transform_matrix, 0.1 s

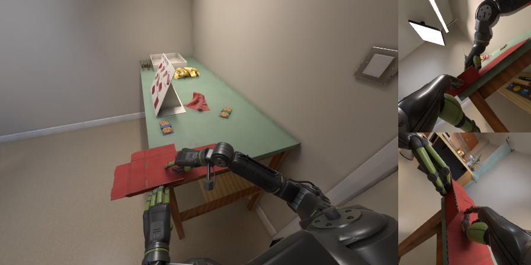R 451 -108 856, 31 14 -94, 54 79 29, 0, tips 33 78 95, 29 109 121, 5 41 64, -10 37 59, -22 37 54. L 329 -15 854, 65 -17 -74, -72 18 -67, 96, tips 15 12 123, 21 -106 124, 5 -108 125, -12 -108 121, -28 -104 102. Base. Camera 98 -34 1371, 69 -30 -66, -40 -92 0
right matrix: -0.783 0.537 0.312 0.451 0.597 0.791 0.137 -0.108 -0.173 0.294 -0.940 0.856; gripper: 0.000; thumb: 0.033 0.078 0.095; index: 0.029 0.109 0.121; middle: 0.005 0.041 0.064; ring: -0.010 0.037 0.059; little: -0.022 0.037 0.054
left matrix: -0.247 -0.721 0.647 0.329 -0.969 0.180 -0.169 -0.015 0.005 -0.669 -0.743 0.854; gripper: 0.096; thumb: 0.015 0.012 0.123; index: 0.021 -0.106 0.124; middle: 0.005 -0.108 0.125; ring: -0.012 -0.108 0.121; little: -0.028 -0.104 0.102
base: 0.000 0.000 0.000

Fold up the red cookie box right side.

right matrix: -0.791 0.533 0.299 0.449 0.586 0.801 0.123 -0.109 -0.174 0.272 -0.946 0.851; thumb: 0.033 0.077 0.096; index: 0.031 0.096 0.124
left matrix: -0.249 -0.721 0.647 0.316 -0.968 0.183 -0.169 -0.014 0.003 -0.669 -0.744 0.854; middle: 0.004 -0.114 0.123; ring: -0.012 -0.111 0.120
